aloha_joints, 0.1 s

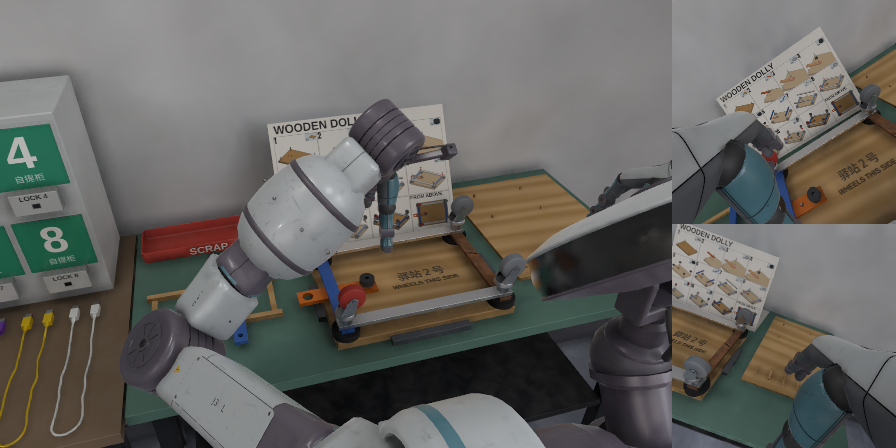R joints 90 91 -38 134 85 -70 54, 566 -349 179, -5 24 -97, 100 -7 -7, 119, tips 21 -13 152, 30 130 154, 6 130 155. L joints 106 33 -45 122 51 -115 61, 688 86 213, 0 0 -100, -100 0 0, 119, tips 21 14 152, 30 -130 154, 6 -130 154. Torso joints 280. Base. Camera -89 341 771, 80 -19 -57, -25 -97 -3
[1.848, 0.579, -0.787, 2.137, 0.898, -2.010, 1.069, 1.00, 0.021, 0.014, 0.152, 0.030, -0.130, 0.154, 0.006, -0.130, 0.154, 1.575, 1.591, -0.657, 2.335, 1.475, -1.227, 0.947, 1.00, 0.021, -0.013, 0.152, 0.030, 0.130, 0.154, 0.006, 0.130, 0.155, 0.280, 0.000, 0.000, 0.000]

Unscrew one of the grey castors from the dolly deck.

[1.851, 0.581, -0.790, 2.138, 0.901, -2.008, 1.072, 1.00, 0.021, 0.014, 0.152, 0.030, -0.130, 0.154, 0.006, -0.130, 0.154, 1.707, 1.483, -0.751, 2.340, 1.433, -1.324, 0.997, 1.00, 0.021, -0.013, 0.152, 0.030, 0.130, 0.154, 0.006, 0.130, 0.155, 0.280, 0.000, 0.000, 0.000]
